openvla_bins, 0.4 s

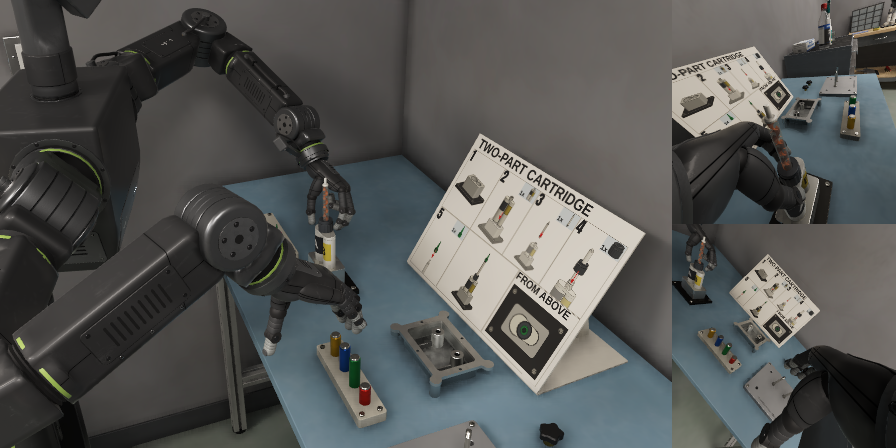R -31 123 765, 0 87 50, 85 -27 46, 81, tips 13 -10 103, 18 89 104, 3 90 105, -11 90 102, -24 88 86. L -20 -5 1276, -17 98 9, -93 -19 32, 39, tips 13 -13 104, 20 -65 106, 5 -65 105, -8 -33 56, -18 -33 50. Camera 772, 0 -87 -50

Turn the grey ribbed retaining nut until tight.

128 128 128 128 128 128 255 128 128 128 128 128 128 128 128 128 128 128 128 128 128 128 128 128 127 128 82 100 125 128 128 128 128 128 128 128 128 128 128 128 128 128 128 128
